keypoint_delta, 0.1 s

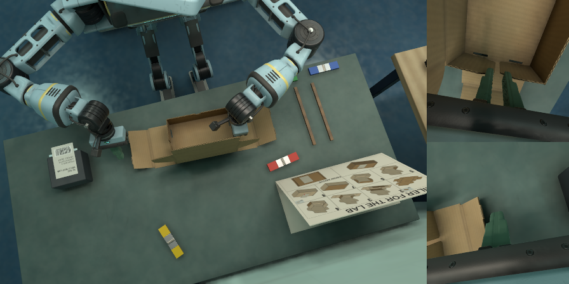R -318 1111 187, 16 89 -43, -98 9 -18, 0. L 87 1107 291, -1 100 0, -19 0 98, 17. Base. Camera 1986, 1 98 21, 100 -1 0

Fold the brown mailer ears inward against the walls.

R500501499501500501501500501 L501507499499499504501500495 B500500500
